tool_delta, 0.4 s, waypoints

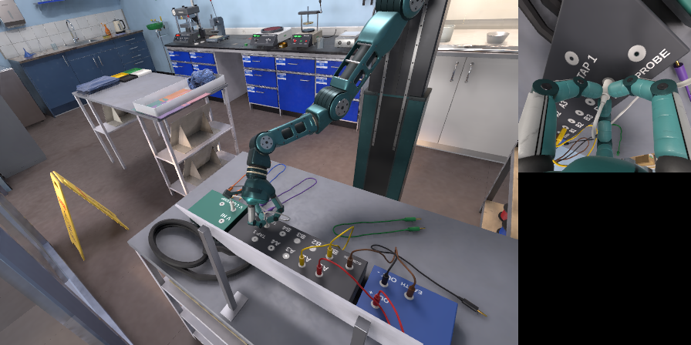R -54 610 547, 10 97 -20, 55 11 83, 9, tips 0 -12 137, 12 7 138, -11 6 138. Base. Camera 1503, -7 60 79, 99 12 0

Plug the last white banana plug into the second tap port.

R501500509500500500510t500494500i503502499m494503499 B500500500
